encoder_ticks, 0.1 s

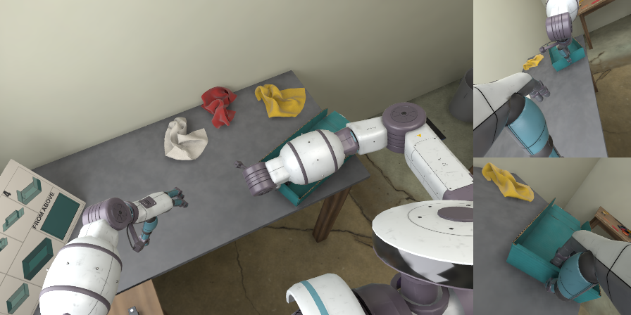R joints 106 11 -100 102 60 -115 156, 617 71 778, 0 0 -100, 42 -91 0, 4, tips 22 49 152, 30 73 154, 6 74 155. L joints 62 100 -44 116 121 -48 -51, 533 471 934, 0 0 -100, -56 83 0, 119, tips 22 20 148, 30 -137 150, 6 -137 151. Torso joints 402. Base. Camera 47 354 2007, 51 -12 -85, -29 -96 -4
3253,2172,910,3203,2728,739,3828,4,22,49,152,30,73,154,6,74,155,2748,3184,1546,3366,3425,1500,1473,119,22,20,148,30,-137,150,6,-137,151,402,0,0,2048

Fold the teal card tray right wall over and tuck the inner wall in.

3261,2150,915,3143,2768,737,3866,0,26,70,143,29,60,150,7,67,152,2750,3186,1547,3367,3426,1500,1473,119,21,21,148,30,-137,150,6,-138,151,401,0,0,2048
